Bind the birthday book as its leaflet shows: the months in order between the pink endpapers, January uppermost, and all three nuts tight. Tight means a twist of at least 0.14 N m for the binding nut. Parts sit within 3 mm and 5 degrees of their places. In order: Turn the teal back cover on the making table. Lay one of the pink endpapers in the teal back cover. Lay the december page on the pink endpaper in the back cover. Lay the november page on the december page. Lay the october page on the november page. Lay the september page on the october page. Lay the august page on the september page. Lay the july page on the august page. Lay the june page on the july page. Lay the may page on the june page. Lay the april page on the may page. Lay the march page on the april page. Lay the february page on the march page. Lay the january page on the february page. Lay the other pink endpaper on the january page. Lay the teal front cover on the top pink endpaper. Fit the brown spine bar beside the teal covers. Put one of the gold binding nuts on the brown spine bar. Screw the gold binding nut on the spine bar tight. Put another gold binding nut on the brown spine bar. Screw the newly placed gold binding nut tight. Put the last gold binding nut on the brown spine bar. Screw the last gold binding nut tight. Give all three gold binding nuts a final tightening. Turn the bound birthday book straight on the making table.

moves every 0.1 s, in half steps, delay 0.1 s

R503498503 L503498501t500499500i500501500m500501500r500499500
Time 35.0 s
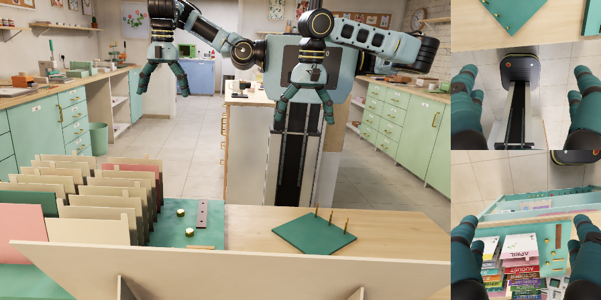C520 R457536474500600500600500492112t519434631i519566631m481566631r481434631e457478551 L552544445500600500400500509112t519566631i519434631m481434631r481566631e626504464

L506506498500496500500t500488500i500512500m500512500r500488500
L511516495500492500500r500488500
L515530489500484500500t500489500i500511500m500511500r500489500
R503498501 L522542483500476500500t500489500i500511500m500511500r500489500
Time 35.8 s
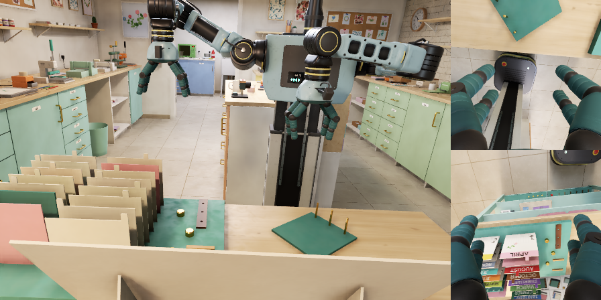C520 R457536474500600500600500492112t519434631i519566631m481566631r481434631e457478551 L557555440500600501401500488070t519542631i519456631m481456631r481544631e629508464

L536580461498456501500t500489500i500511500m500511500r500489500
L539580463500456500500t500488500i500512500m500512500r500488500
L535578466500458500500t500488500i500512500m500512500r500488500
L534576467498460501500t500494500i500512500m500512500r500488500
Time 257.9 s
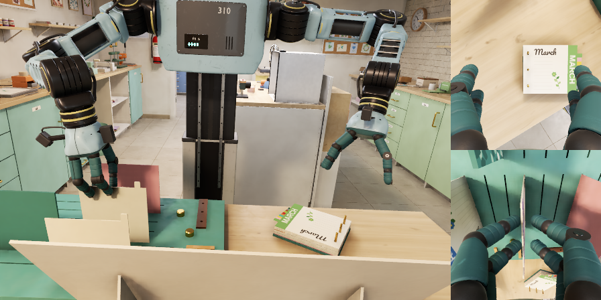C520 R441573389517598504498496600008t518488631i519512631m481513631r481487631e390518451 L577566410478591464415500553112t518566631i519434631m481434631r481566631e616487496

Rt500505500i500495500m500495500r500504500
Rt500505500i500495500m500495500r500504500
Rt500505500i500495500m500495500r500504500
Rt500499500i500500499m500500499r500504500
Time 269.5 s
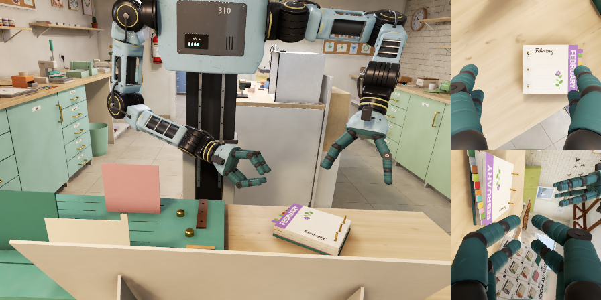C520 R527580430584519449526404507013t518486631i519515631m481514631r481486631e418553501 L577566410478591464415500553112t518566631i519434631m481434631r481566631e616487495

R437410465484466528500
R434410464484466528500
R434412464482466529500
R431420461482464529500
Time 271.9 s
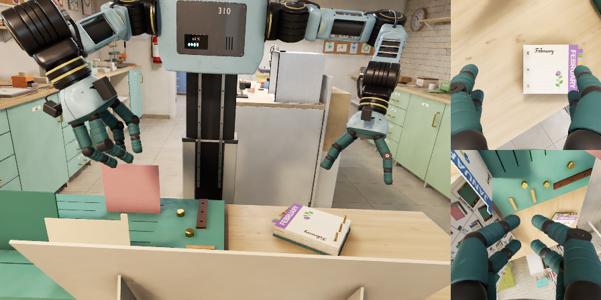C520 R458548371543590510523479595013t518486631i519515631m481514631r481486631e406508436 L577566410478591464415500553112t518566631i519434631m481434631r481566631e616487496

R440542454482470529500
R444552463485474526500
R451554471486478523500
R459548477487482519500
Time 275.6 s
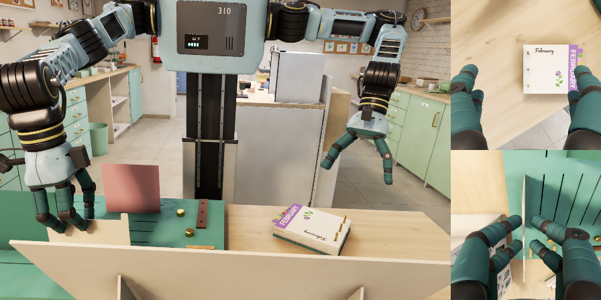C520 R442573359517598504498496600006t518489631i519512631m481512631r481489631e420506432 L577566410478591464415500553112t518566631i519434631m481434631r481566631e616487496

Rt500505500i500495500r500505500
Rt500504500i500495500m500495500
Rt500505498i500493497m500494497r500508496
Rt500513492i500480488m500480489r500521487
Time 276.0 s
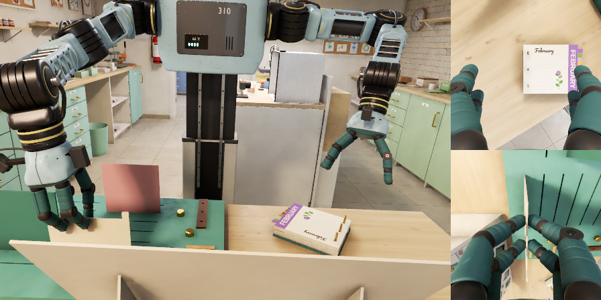C520 R442573359517598504498496600000t518493632i519509632m481509632r481493632e420506432 L577566410478591464415500553112t518566631i519434631m481434631r481566631e616487496

Rt500521486i500469478m500470479r500532477
Rt500522486i500467476m500468477r500533476
Rt500521487
hold
R499494504
R499476503
R498454501
R496428501
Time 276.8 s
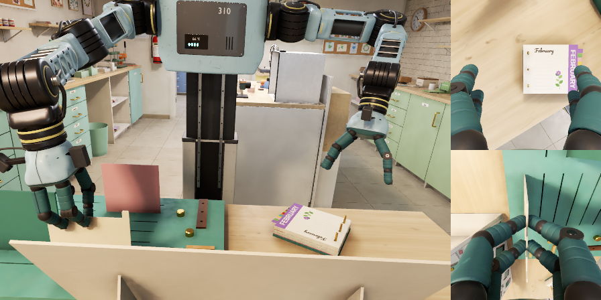C520 R442572359517598504498496600000t518495630i519507631m481507630r481495631e419506432 L577566410478591464415500553112t518566631i519434631m481434631r481566631e616487496

R496406501
R496384501
R496368501
R497356503
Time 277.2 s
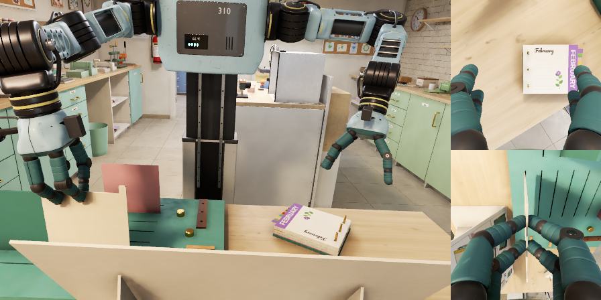C520 R442558358517598504498497600000t518495630i519507631m481507630r481495631e415501431 L577566410478591464415500553112t518566631i519434631m481434631r481566631e616487496

R499352504
R505356511503504495500
R517370520505510490500
R530410537511520482500
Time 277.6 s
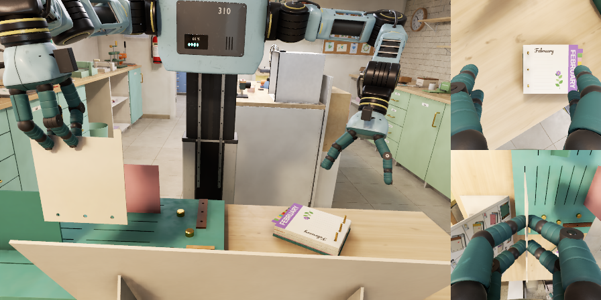C520 R441537358517598504498497600000t518495630i519507631m481507630r481495631e413491430 L577566410478591464415500553112t518566631i519434631m481434631r481566631e616487496

R543450551515528474500
R551482564518534471500e461548516
R557498568520536469500
R559504569519536467500
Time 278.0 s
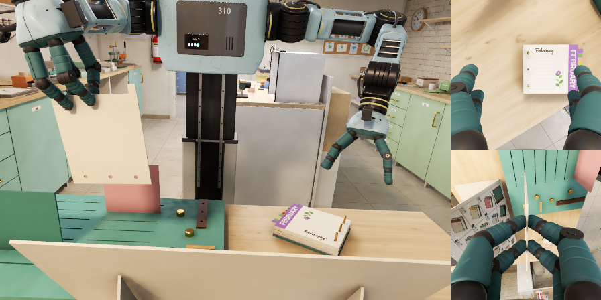C520 R447523364527596506509491599000t518495630i519507631m481507630r481495631e409491431 L577566410478591464415500553112t518566631i519434631m481434631r481566631e616487496

R561506569519536467500
R562504571521536466500
R560504571521536466500
R560504571520536464500
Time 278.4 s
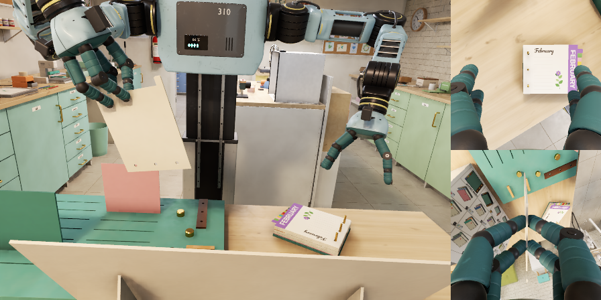C520 R459524376547588507529477593000t518495630i519507631m481507630r481495631e401502436 L577566410478591464415500553112t518566631i519434631m481434631r481566631e616488496

R557506570520536464500t500520488i500467476m500468477
R557508570520536464500
R557506570521536466500
R559504569521536466500
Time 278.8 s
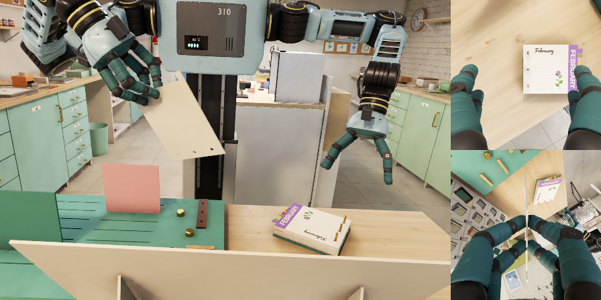C520 R469524388564577504541461582000t518495630i519507631m481507630r481495631e395512443 L577566410478591464415500553112t518566631i519434631m481434631r481566631e616488496

R559504569519536467500
R559506569518538465500
R557510570518538465500e482552564
R560516571518536465500
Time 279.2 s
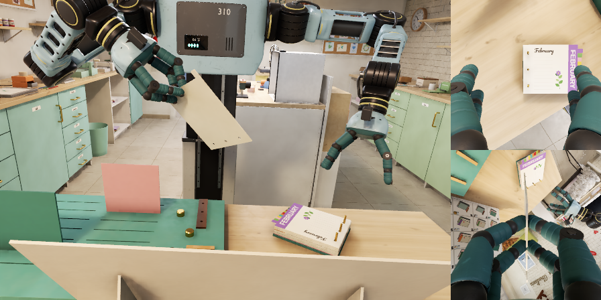C520 R480525398576564497549445568000t518495630i519507631m481507630r481495631e390520452 L577566410478591464415500553112t518566631i519434631m481434631r481566631e616488496

R562524571518536465500
R565536568519536467500
R568546563519536467500
R571558560519536467500
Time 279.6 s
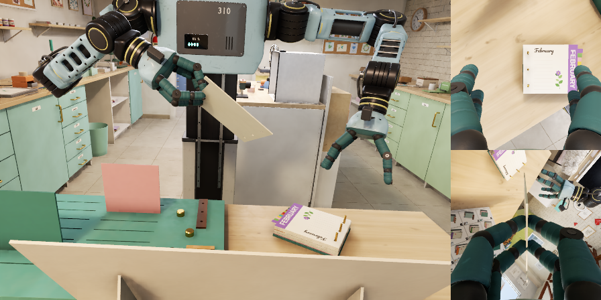C520 R490529409585550485550430550000t518495630i519507631m481507630r481495631e388528463 L577566410478591464415500553112t518566631i519434631m481434631r481566631e616487496

R575572558516536466500
R576588556516536466500
R580600555517536467500
R580610555517536467500
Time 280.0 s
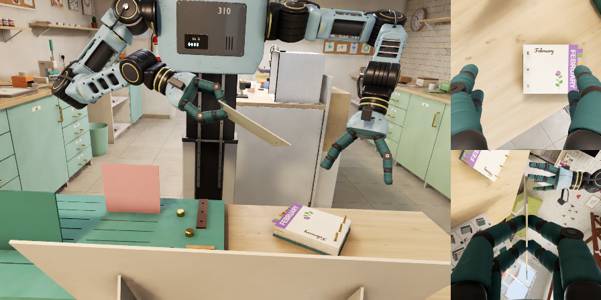C520 R503540418589536472544416532000t518496630i519507631m481507630r481496631e393540476 L577566410478591465415500553112t518566631i519434631m481434631r481566631e616487496

R582612556518536469500
R582616556518536469500e619546645
R584616554518536469500
R586618553518538469500
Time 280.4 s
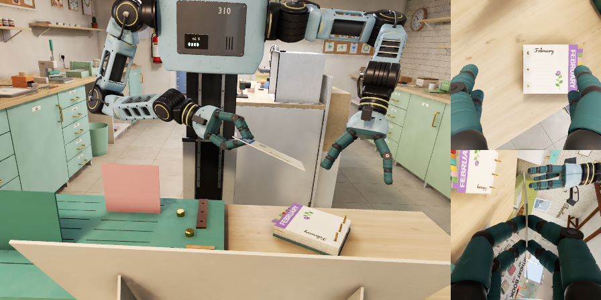C520 R516557426587523457532407515000t518496630i519507631m481507630r481496631e408551497 L577566410478591464415500553112t518566631i519434631m481434631r481566631e616487495

R591616549516536472500
R598604532516532476500
R601586515513528481500t500519489
R596560491510520486500
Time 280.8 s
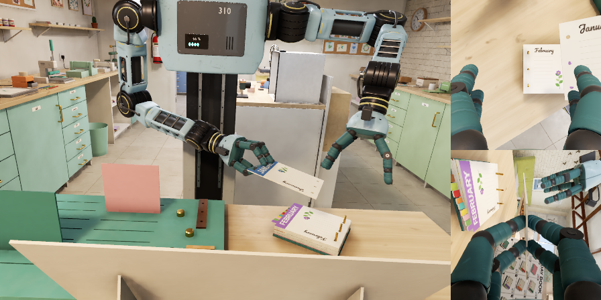C520 R531575433580513442517401501000t518496630i519507631m481507630r481496631e426553509 L577566410478591464415500553112t518566631i519434631m481434631r481566631e616487495

R583542476508512491500
R559536475
R536538482
R516536491
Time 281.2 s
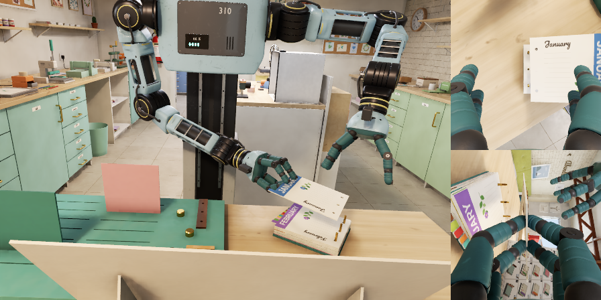C520 R546584430575510435510401495000t518495630i519507631m481507630r481496631e441553502 L577566410478591464415500553112t518566631i519434631m481434631r481566631e616487495

R503528497
R498516501500500500500
hold
hold
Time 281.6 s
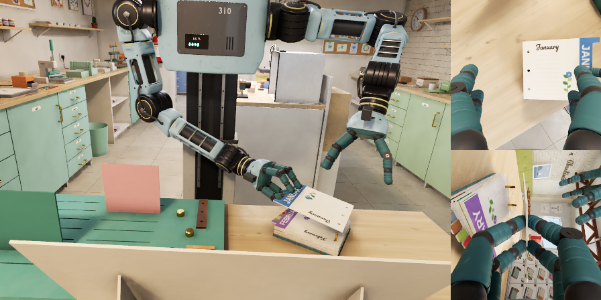C520 R548589429575511435510401495000t518495630i519507631m481507630r481496631e444553497 L577566410478591464415500553112t518566631i519434631m481434631r481566631e616487495

hold
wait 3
R498500501
hold
hold
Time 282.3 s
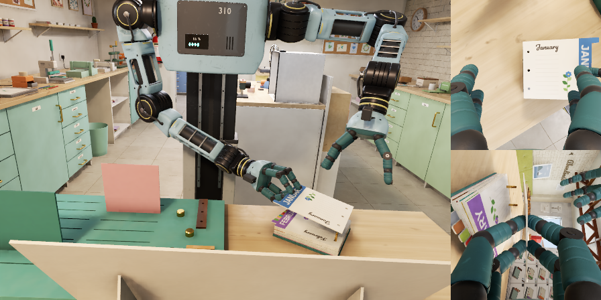C520 R548589429575511435510401495000t518495630i519507631m481507630r481496631e444553496 L577566410478591464415500553112t518566631i519434631m481434631r481566631e616487495

R498498501
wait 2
Re500500494
Rt500518489i500467475m500468476r500531477e496500489
Re495500483
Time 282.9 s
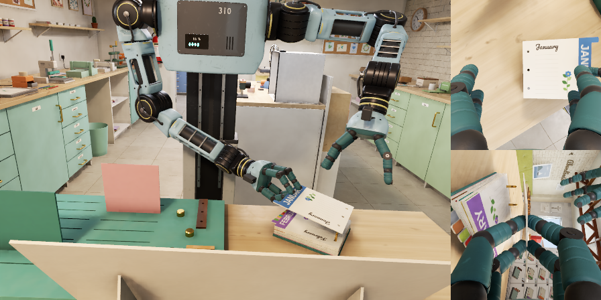C520 R548589428575511435510401495000t518495630i519507631m481507630r481496631e444553496 L577566410478591464415500553112t518566631i519434631m481434631r481566631e616487495

R498500501501502502500
R498504501503502503500e501500496
R500506500503502503500
R498510501
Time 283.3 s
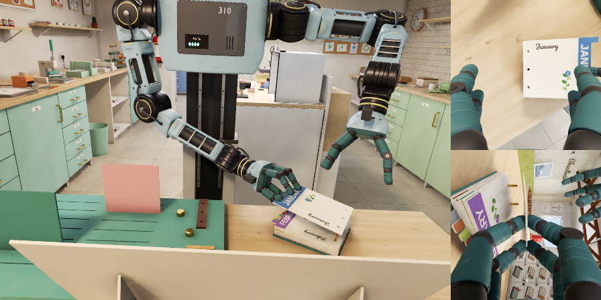C520 R548590428574512434511401494000t518495630i519506630m481507630r481496631e443553495 L577566410478591464415500553112t518566631i519434631m481434631r481566631e616487495

R498508501
hold
hold
hold
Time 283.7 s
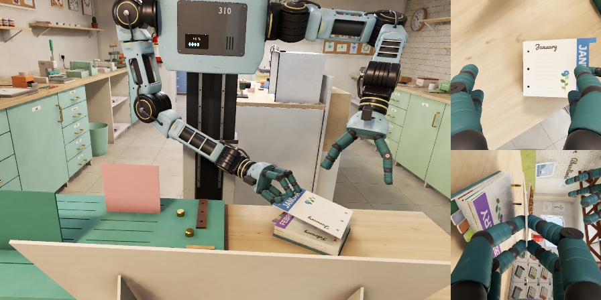C520 R548591428574513434511401493000t518495630i519506630m481507630r481496631e443553494 L577566410478591464415500553112t518566631i519434631m481434631r481566631e616487495

R499502503
hold
R497504503
R497506503
R497508503
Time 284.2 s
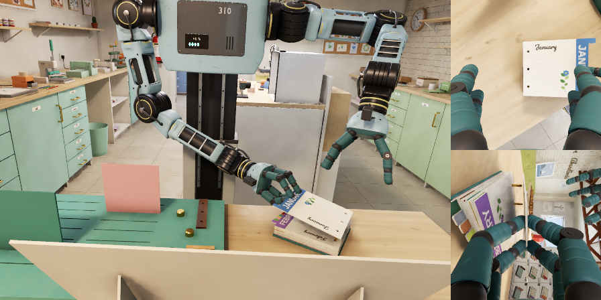C520 R548592428574513434511401493000t518495630i519506630m481507630r481496631e443553493 L577566410478591464415500553112t518566631i519434631m481434631r481566631e616487495

R499506503
R498506501
R498506501
R498506501
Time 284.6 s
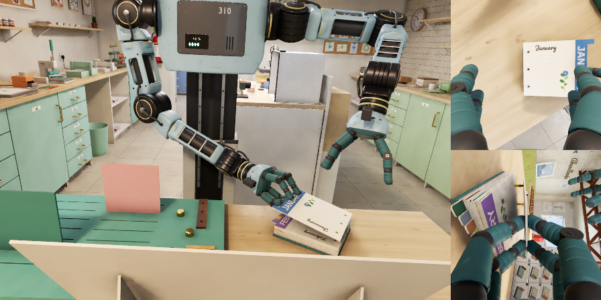C520 R548593428574513434511401493000t518495630i519506630m481507630r481496631e444552492 L577566410478591464415500553112t518566631i519434631m481434631r481566631e616487495

R499506503
R499504503
hold
hold
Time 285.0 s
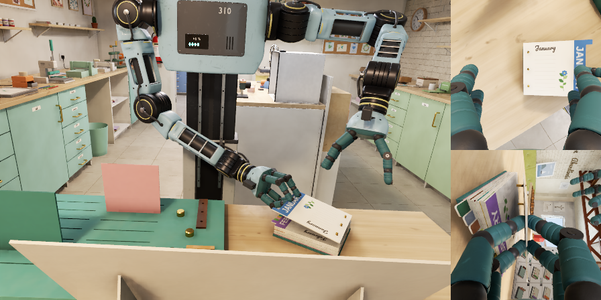C520 R548595428574513434511401493000t518495630i519506630m481507630r481496631e444552491 L577566410478591464415500553112t518566631i519434631m481434631r481566631e616487495

R498498501502502499500
hold
hold
R497498503500500500500
